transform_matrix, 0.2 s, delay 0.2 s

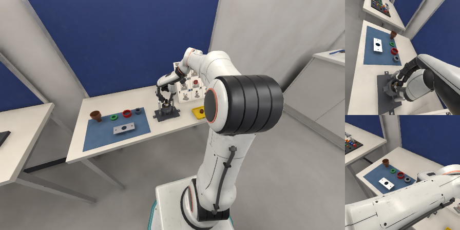R 598 28 131, 1 0 -100, 53 85 0, 24, tips 21 44 177, 34 89 178, 9 89 178, -14 57 94, -30 55 85. Camera 20 136 592, 68 -17 -72, -25 -97 0
matrix: -0.848 0.529 0.006 0.598 0.529 0.848 -0.001 0.028 -0.005 0.002 -1.000 0.131; gripper: 0.024; thumb: 0.021 0.044 0.177; index: 0.034 0.089 0.178; middle: 0.009 0.089 0.178; ring: -0.014 0.057 0.094; little: -0.030 0.055 0.085

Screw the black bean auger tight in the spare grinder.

matrix: -0.846 0.533 0.001 0.598 0.533 0.846 0.000 0.029 0.000 0.001 -1.000 0.131; gripper: 0.014; thumb: 0.021 0.049 0.177; index: 0.034 0.083 0.178; middle: 0.009 0.084 0.178
